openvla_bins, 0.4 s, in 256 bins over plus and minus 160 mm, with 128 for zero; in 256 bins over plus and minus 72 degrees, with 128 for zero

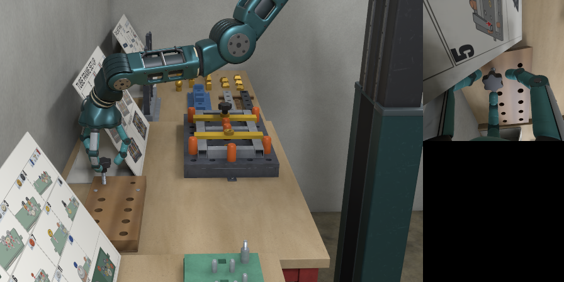R -261 47 1339, -2 93 37, 79 24 -56, 51, tips 0 -34 153, 29 17 153, -29 17 152. Base. Camera 599, 1 -93 -37

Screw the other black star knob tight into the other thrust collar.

128 128 128 128 128 128 36 128 139 128 118 122 128 138 123 129 128 128 128
